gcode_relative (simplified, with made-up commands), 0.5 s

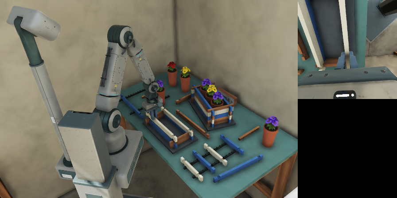R 363 -142 880, -1 0 -100, -72 69 0, 11. Base. Camera -830 -495 1913, 77 24 -59, 24 -97 -9

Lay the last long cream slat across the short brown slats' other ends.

G91 G1 X0.9 Y0.4 Z-6.2 A0.7 B-0.9 C-0.3 S6.9
